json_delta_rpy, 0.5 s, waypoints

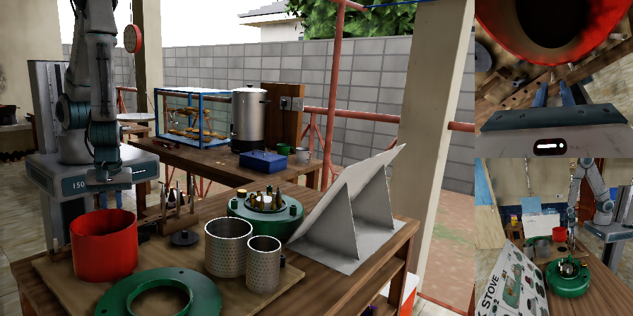R 329 -42 895, -9 5 -99, -50 -86 0, 24. Camera 1156 -418 1279, -67 70 -26, 72 69 2

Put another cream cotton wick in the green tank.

{"arm": {"position": {"x": 1.3, "y": 0.0, "z": -27.9}, "rotation": {"roll": 0.0, "pitch": 0.1, "yaw": 0.0}}}
